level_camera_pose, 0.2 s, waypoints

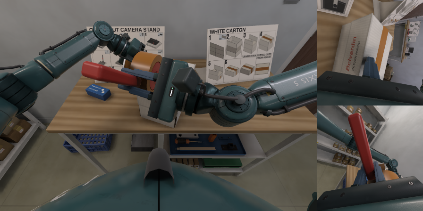R -68 172 230, -92 0 39, 26 -74 62, 22. L -31 303 483, 75 66 6, 65 -71 -27, 0. Base. Head 0 48. Camera 1357, 0 74 67, 100 0 0
R483543307408500539526426562022 L492576371575566506565429473000 B500500500 E500500

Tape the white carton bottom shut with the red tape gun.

R484545309408500539525425561000 L492577370575566506565429473000
